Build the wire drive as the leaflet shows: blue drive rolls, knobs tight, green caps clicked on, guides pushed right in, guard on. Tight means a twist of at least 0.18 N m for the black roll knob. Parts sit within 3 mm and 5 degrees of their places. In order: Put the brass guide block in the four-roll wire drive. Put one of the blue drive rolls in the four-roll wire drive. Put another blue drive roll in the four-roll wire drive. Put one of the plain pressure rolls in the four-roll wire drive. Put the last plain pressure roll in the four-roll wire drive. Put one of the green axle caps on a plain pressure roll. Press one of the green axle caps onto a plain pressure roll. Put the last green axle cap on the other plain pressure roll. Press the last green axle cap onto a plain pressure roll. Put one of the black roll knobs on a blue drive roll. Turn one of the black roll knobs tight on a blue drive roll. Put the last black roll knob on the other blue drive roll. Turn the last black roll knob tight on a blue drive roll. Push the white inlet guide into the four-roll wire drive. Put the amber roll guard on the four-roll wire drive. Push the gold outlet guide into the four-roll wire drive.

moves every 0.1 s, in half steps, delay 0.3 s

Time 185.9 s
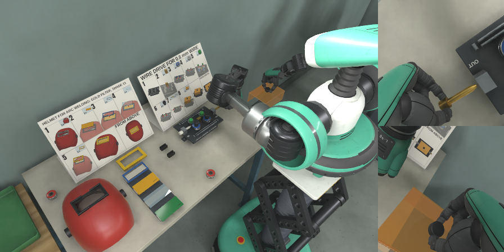C548 R598721513500600500432500574010t517529624i516563625m507545563r490543556l478542551e699656496 L544742506451576544448435555005t515468624i516441625m507455563r490458556l478458551e529656430

hold
hold
L487498487
Rt501518494 L474498476e473482480
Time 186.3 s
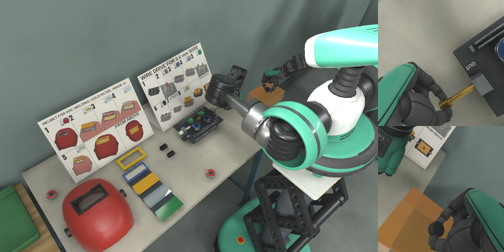C548 R598721513500600500432500574010t517529624i516563625m507545563r490543556l478542551e699656496 L543742505451576544448435555005t516468624i516441625m507455563r490457556l478458551e528656430

L466498468
L466498468500502498500
L468500468
L470500472
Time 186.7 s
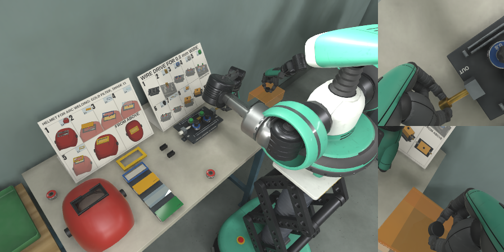C548 R598721513500600500432500574010t516529624i516563625m507545563r490543556l478542551e699656496 L539742501451575544448435555005t516468624i516441625m507455563r490457556l478458551e524654427

L481500483
L493500492
hold
hold
